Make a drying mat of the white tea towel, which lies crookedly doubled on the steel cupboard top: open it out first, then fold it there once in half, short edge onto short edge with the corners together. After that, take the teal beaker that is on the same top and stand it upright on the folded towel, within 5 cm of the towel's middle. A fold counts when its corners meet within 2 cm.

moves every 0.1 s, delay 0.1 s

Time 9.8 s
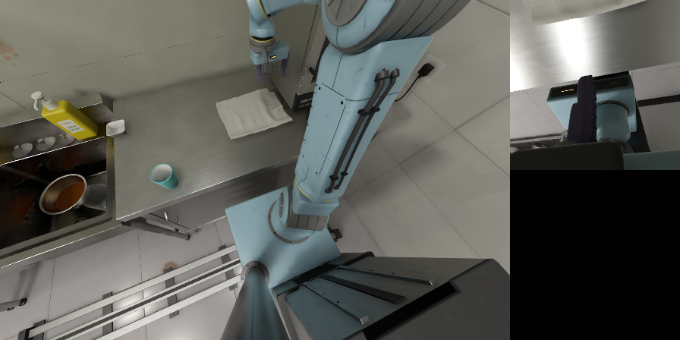C564 R505593377500600501593500536072e532516303

hold
R499503503500497500500
R498507506500492500495
R497511510500487500500
R496513513500484500497
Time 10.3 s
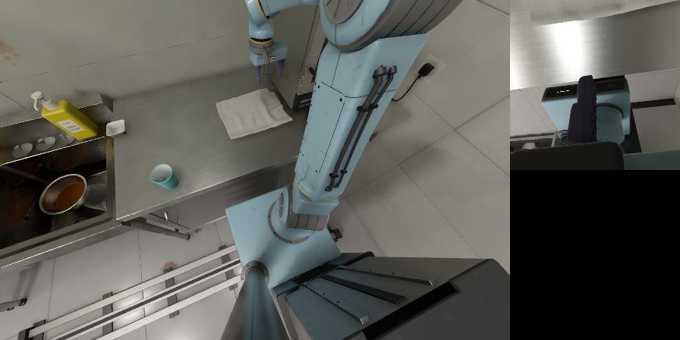C564 R504595379500600501588500547067e532517307

R495514515500483500500
R495515515500482500497
R495515514500482500500
R495516515500482500497
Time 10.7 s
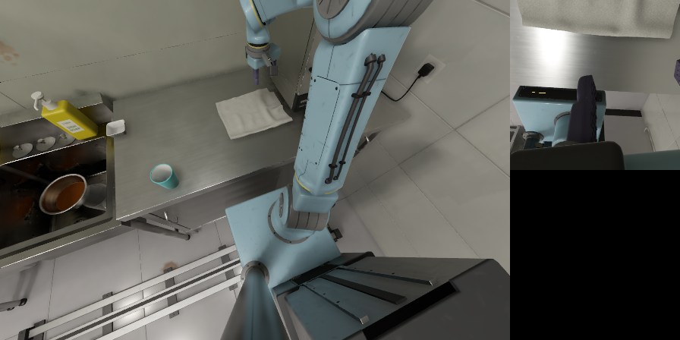C564 R502602386500600500573500569061e533520316

R495515515500482500500
R495515515500482500497
R495515515500481500500
R495516515500481500497
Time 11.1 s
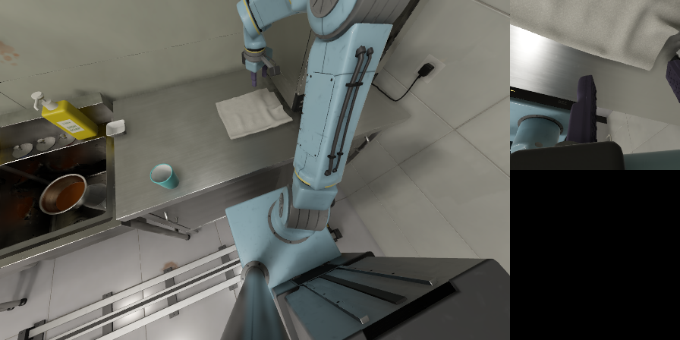C564 R499608392500600500551500586055e533525325

R495516515500482500500
R495516516500482501496
R494517517500482501500
R494518518501482500496
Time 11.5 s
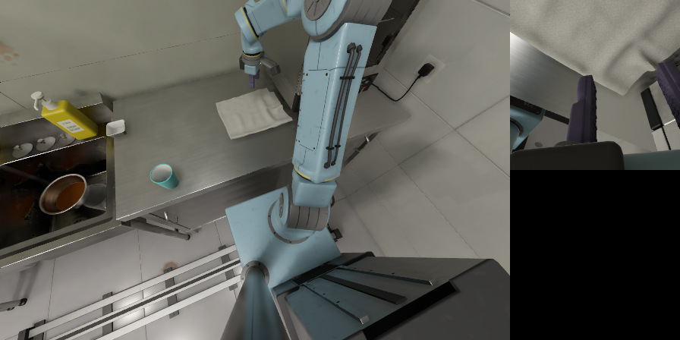C564 R497616399499600500525500597048e534530335

R494519518501482500500
R494519518500482500496
R494519518500482500500
R494518517500482500497
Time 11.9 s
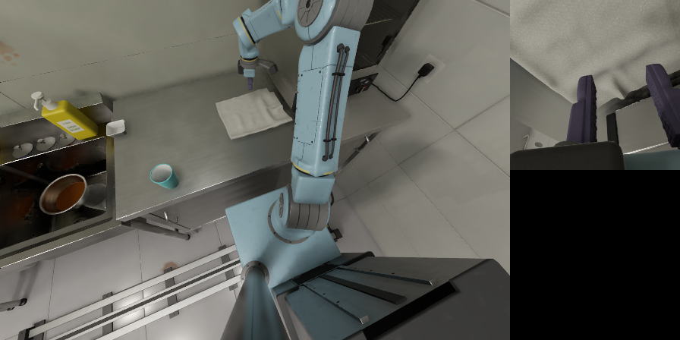C564 R494624407500600500498500600040e533538344

R495517516500482500500
R495518515500482500500
R496520513500484500500
R496522513500487500500
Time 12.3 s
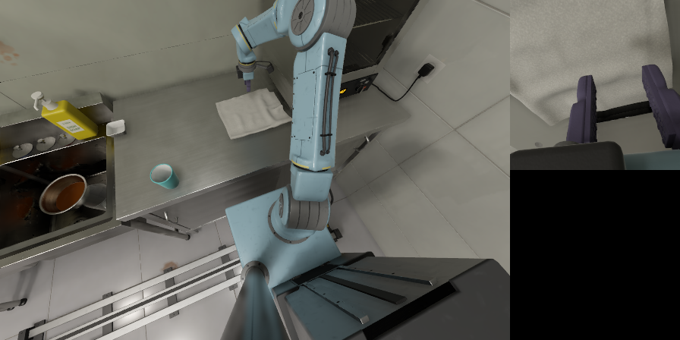C564 R492632414500600500471500596036e533545352

R496526511501491500500
R497532507500496501497
R499530503e502517514
R500524502e502513510
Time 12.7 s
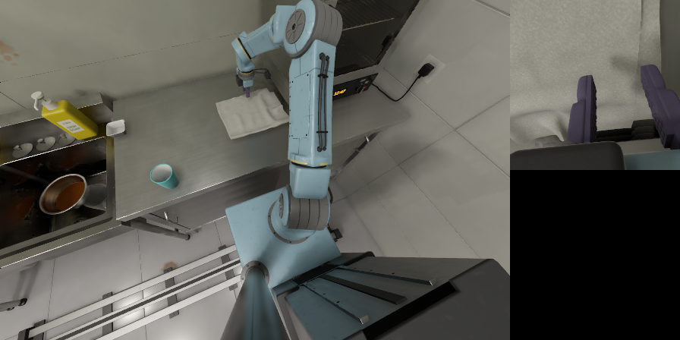C564 R491645417500600499464500593033e532553359

R500516500e500508506
R500512499e499506504
R500511500e499505503
R500510500e499504503
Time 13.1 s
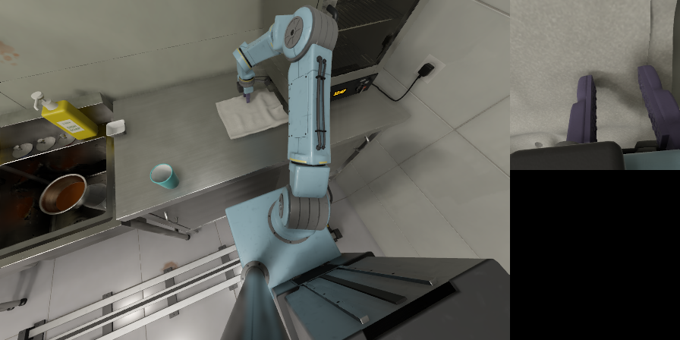C564 R491651417500600500464500593033e532556361

R500507500e500503502
Re500502501
hold
hold
R497503507
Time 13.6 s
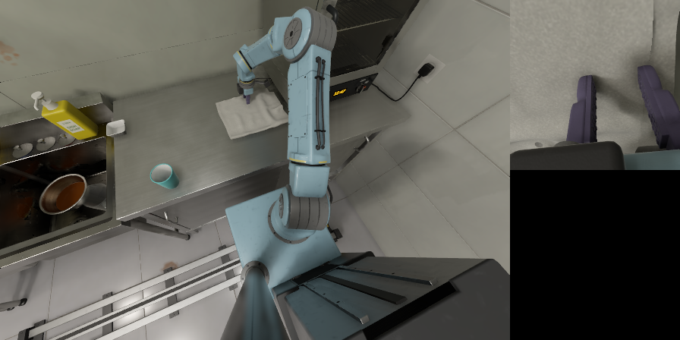C564 R491652417499600501464499593033e532557361

R494503515
R493503520
R493503521500500499500
R492503521
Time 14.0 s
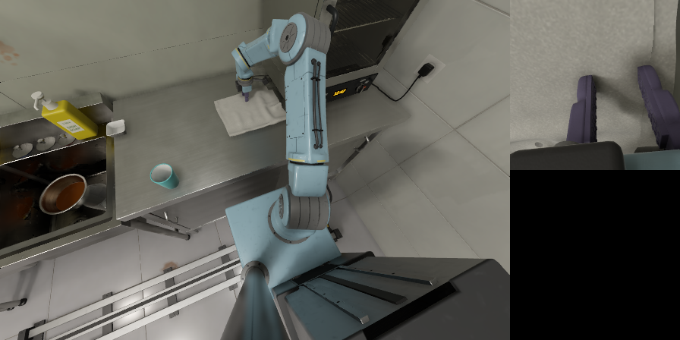C564 R489652424499600500464499593033e529562365

R491503521
R492503521
R492503521
R492503522
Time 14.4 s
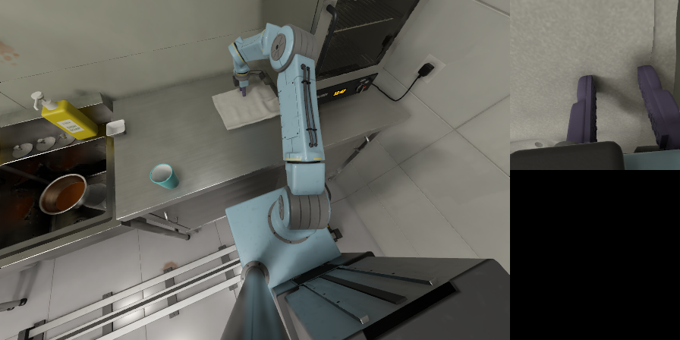C564 R485652433500600501464499593033e524570369

R492503521
R493503519
R493501517
R496493510
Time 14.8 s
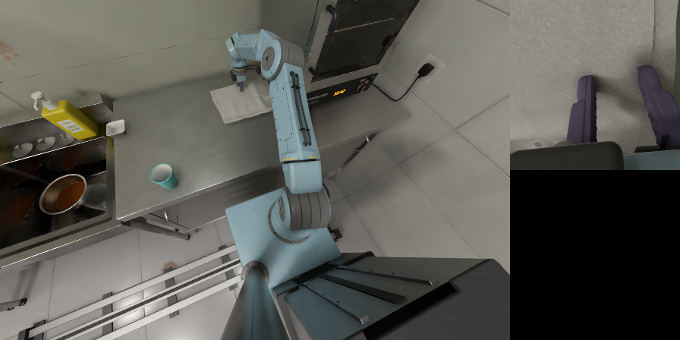C564 R482652441500600501464499593033e518579372

R497484503
R493477499500497500500
R485479498500493501500
R473488496501488501500
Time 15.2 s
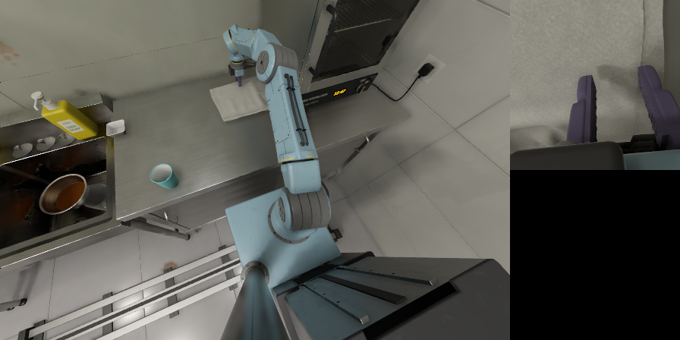C564 R478644442500600500459499591033e515577370

R466496494501484501500
R461501493501482501500
R461502493502482501500
R463501493502483501500
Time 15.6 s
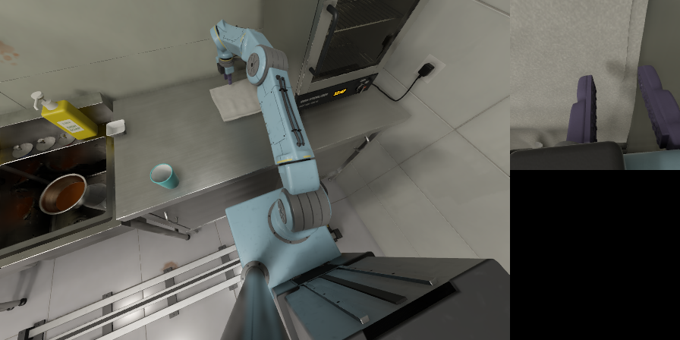C564 R464643440498600502440497580033e505580369

R469501494501486501500
R476501496501489501500
R481501497501492501500
R490501498500495500500
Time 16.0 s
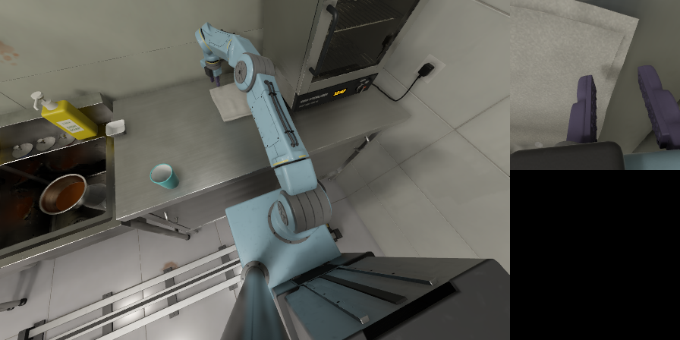C564 R451643437496600504425495566033e498584368

R497501500
hold
hold
R499509499
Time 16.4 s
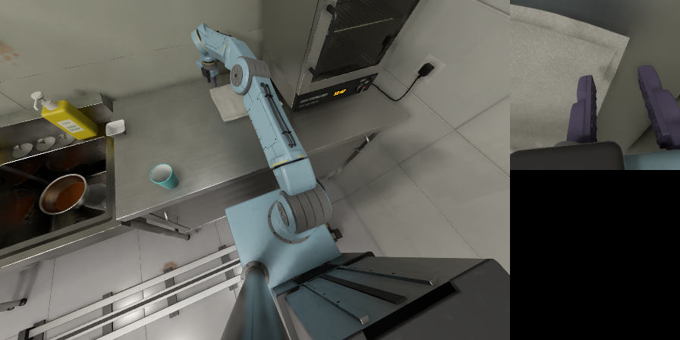C564 R450644437497600503424495564033e497585368

R499518498
R499518498
R499512499
R500510499
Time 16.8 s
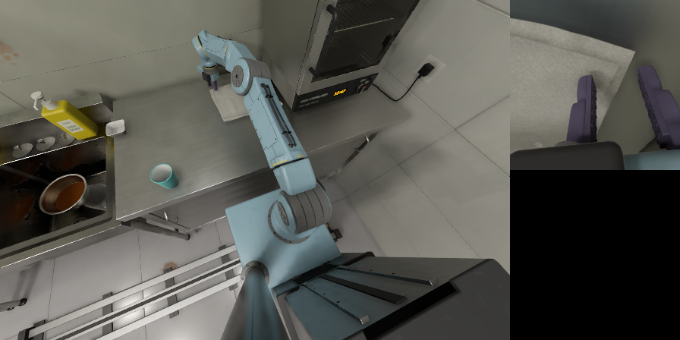C564 R449650436497600503424495564033e498587368

R500508500
R500504500
R500503500
R500503500500500500495
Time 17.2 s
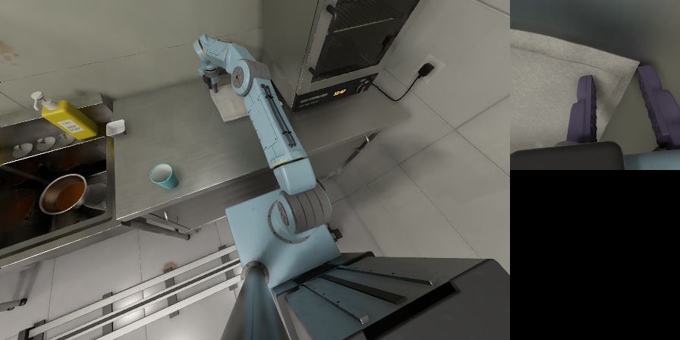C564 R449652436496600503424495564033e498587369

hold
hold
hold
R500503501500500500494
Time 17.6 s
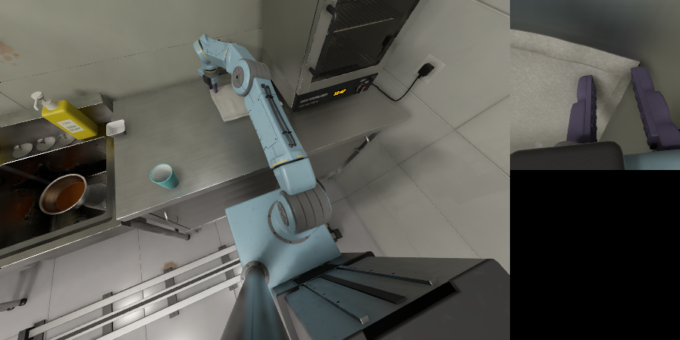C564 R449652436496600503424495564028e498587369

hold
hold
R500503500500500500494
hold
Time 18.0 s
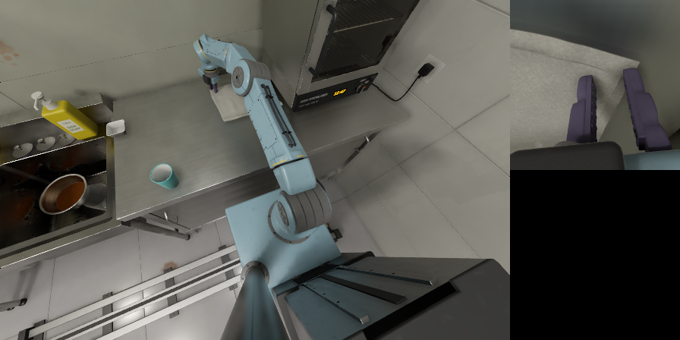C564 R449652436496600503424495564016e498587369

hold
R500503500500500500484
hold
hold
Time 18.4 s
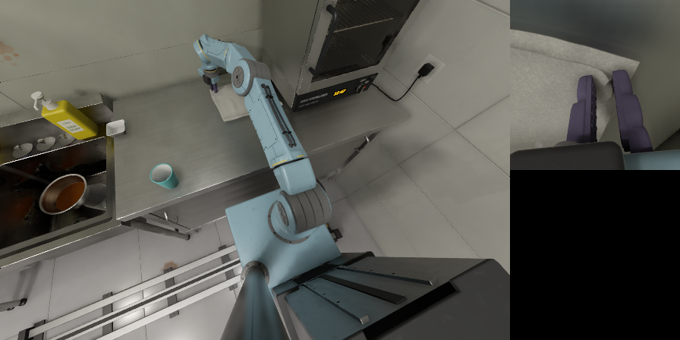C564 R449652436496600503424495564002e498587369

hold
hold
hold
R502489495500502500500e508488500
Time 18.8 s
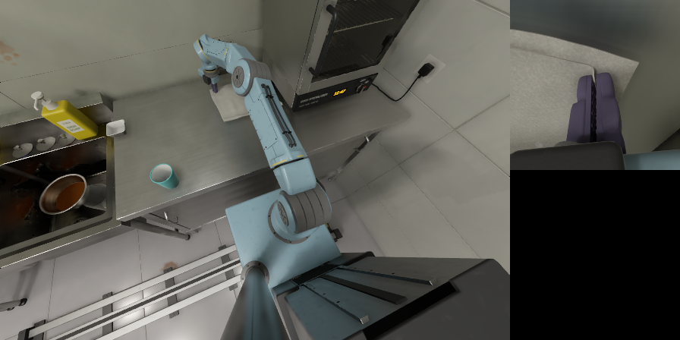C564 R449652436496600503424495564002e498587369

R505476488499504499500
R509468477499506499500
R511469467499509499500
R514473461498512499500
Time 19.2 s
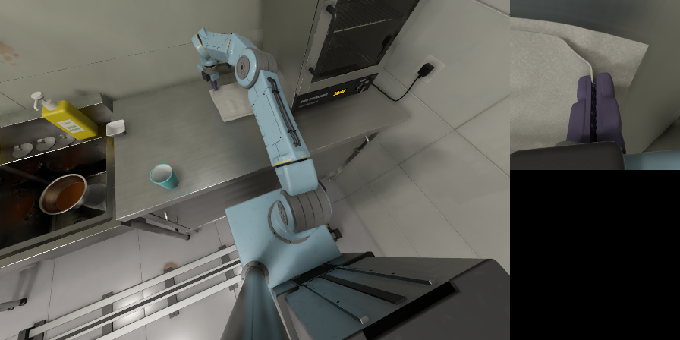C564 R453640427498600503430496571002e506570365

R515477456498513499500
R516482453498514499500
R517485451497514499500
R517489451497514499500
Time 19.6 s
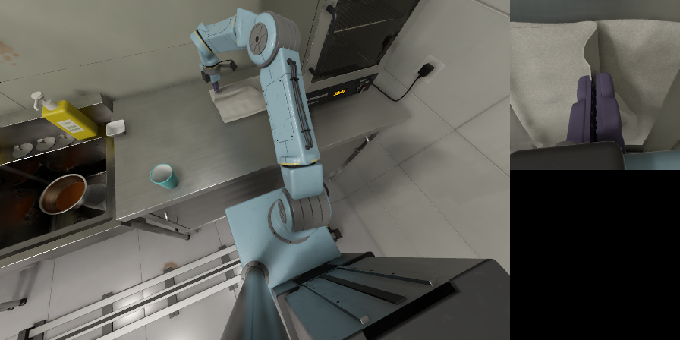C564 R458633410499600501443498582002e515550354

R517491450497515498500
R517494450497515498500
R517497450498515499500
R517499450498515499500e512476472
